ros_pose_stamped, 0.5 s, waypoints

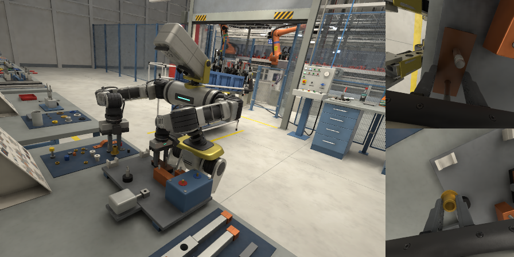R 405 -120 162, -1 0 -100, -97 26 0, 23. L 216 -26 62, 0 0 -100, 100 -9 0, 47. Base. Camera 865 646 588, -75 -57 -34, -63 77 10
right_pose: {position: {x: 0.4048, y: -0.1200, z: 0.1618}, orientation: {x: 0.610, y: -0.793, z: 0.000, w: 0.003}}
right_gripper: {position: 0.0226}
left_pose: {position: {x: 0.2164, y: -0.0256, z: 0.0617}, orientation: {x: 0.739, y: 0.674, z: 0.001, w: 0.001}}
left_gripper: {position: 0.0467}
base: {forward: 0.0000, left: 0.0000, turn_left: 0.000}

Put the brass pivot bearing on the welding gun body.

right_pose: {position: {x: 0.3953, y: -0.0405, z: 0.1357}, orientation: {x: 0.610, y: -0.793, z: -0.001, w: 0.000}}
right_gripper: {position: 0.0000}
left_pose: {position: {x: 0.2161, y: -0.0255, z: 0.0610}, orientation: {x: 0.739, y: 0.674, z: 0.001, w: 0.001}}
left_gripper: {position: 0.0369}
base: {forward: -0.0002, left: 0.0000, turn_left: 0.000}
